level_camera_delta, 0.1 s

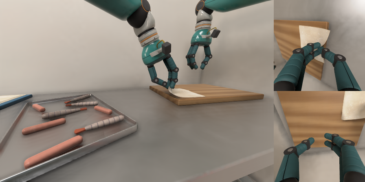R 283 -11 508, 0 100 0, -98 0 -21, 27, tips 0 -22 146, 12 21 146, -12 21 146. L 109 55 368, 45 89 10, -87 46 -19, 0, tips 0 3 145, 12 -5 147, -12 -4 147. Base. Head -18 12. Camera 960, 0 21 98, 100 0 0

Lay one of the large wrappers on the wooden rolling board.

R500500500500500500501t500500500i500500500m500500500 L492510499500500498500t500493496i500507497m500506498 B500500500
